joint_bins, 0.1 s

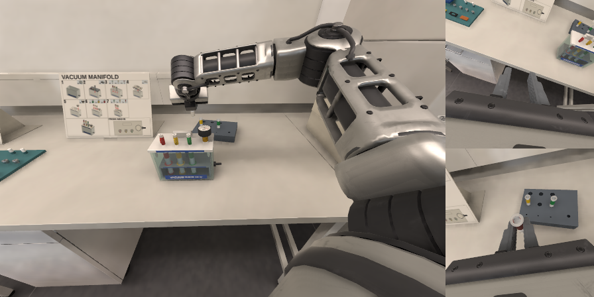R joints 119 39 -117 94 -119 71 86, 617 -269 195, 69 -33 -64, -44 -90 0, 14. L joints 95 93 -59 139 -84 66 27, 374 254 259, 71 -34 -62, -43 -90 0, 32. Torso joints 404. Base. Head -35 36. Camera 111 -51 392, 66 -47 -59, -58 -82 0

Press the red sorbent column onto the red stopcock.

131 125 132 137 130 136 135 0 128 128 128 128 128 128 128 74 128 128 128 128 128 128
